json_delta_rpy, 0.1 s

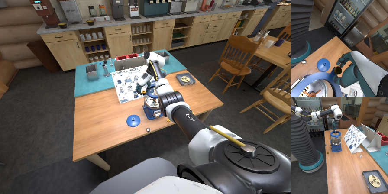R 563 -255 288, 0 1 -100, -9 100 1, 35, tips 15 22 124, 24 71 125, 6 72 125, -10 40 66, -21 39 60. Base. Head -25 48. Camera 65 -37 839, 61 -28 -75, -42 -91 0

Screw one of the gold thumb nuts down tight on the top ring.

{"arm": {"grip": 0.37}}
